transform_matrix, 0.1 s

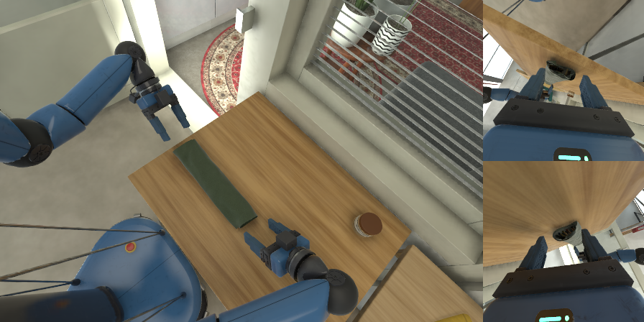R 447 -189 46, 0 76 -65, -96 18 21, 68. L 447 192 48, 0 -76 -65, 96 18 -21, 68. Base. Camera 293 -200 679, 35 27 -90, 76 -65 9
right matrix: -0.272 -0.962 -0.001 0.447 -0.624 0.176 0.761 -0.189 -0.732 0.208 -0.648 0.046; gripper: 0.068
left matrix: -0.273 0.962 -0.001 0.447 0.627 0.178 -0.759 0.192 -0.730 -0.208 -0.652 0.048; gripper: 0.068
base: 0.000 0.000 0.000

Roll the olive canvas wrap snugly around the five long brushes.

right matrix: -0.410 -0.912 0.000 0.447 -0.585 0.264 0.767 -0.188 -0.699 0.314 -0.642 0.049; gripper: 0.062
left matrix: -0.413 0.911 -0.001 0.447 0.588 0.266 -0.764 0.191 -0.696 -0.316 -0.645 0.051; gripper: 0.062
